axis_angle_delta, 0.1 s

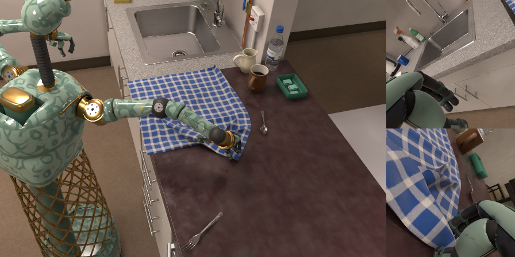R 267 -640 14, 0 -20 -98, 99 -13 3, 17, tips 13 23 104, 18 54 105, 4 52 105. L 345 190 103, 0 0 -100, -98 17 0, 22, tips 13 -22 105, 18 -57 106, 4 -57 106. Camera -709 -927 1173, 63 30 -72, 48 -88 5

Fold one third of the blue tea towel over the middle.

right gripper: 1.0; thumb: 0.0 0.4 0.0; index: 0.0 -0.4 0.0; middle: 0.0 -0.5 0.0
left position: 0.0 0.0 0.0; gripper: 2.2; thumb: 0.0 0.0 0.0; middle: 0.0 0.1 -0.1
